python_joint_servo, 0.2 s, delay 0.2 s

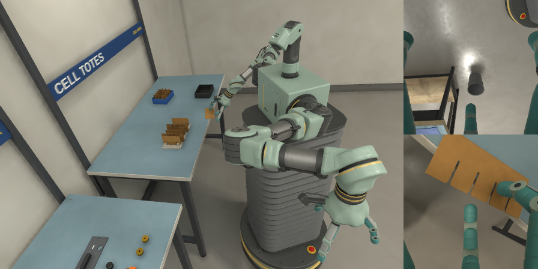R joints 94 125 -133 119 -145 26 -62, 220 -582 0, 59 -14 -79, -23 -97 0, 92, tips 0 -110 130, 39 22 147, -7 4 147. L joints 105 19 68 111 27 124 93, 195 576 302, 0 0 -100, 0 -100 0, 142, tips 0 82 147, 71 -41 147, -71 -41 147. Torso joints 408. Base. Camera 532 874 934, -10 -80 -59, -96 23 -14
right.servo_j([1.649, 2.184, -2.324, 2.072, -2.522, 0.458, -1.090])
right.gripper.move(0.092)
right.move_thumb(0.000, -0.110, 0.130)
right.move_index(0.039, 0.022, 0.147)
right.move_middle(-0.007, 0.004, 0.147)
left.servo_j([1.838, 0.329, 1.195, 1.933, 0.476, 2.162, 1.619])
left.gripper.move(0.142)
left.move_thumb(0.000, 0.082, 0.147)
left.move_index(0.071, -0.041, 0.147)
left.move_middle(-0.071, -0.041, 0.147)
torso.move(0.408)
base.move(0.000, 0.000, 0.000)

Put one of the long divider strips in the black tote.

right.servo_j([1.667, 2.155, -2.327, 2.058, -2.522, 0.476, -1.081])
right.move_thumb(0.000, -0.109, 0.131)
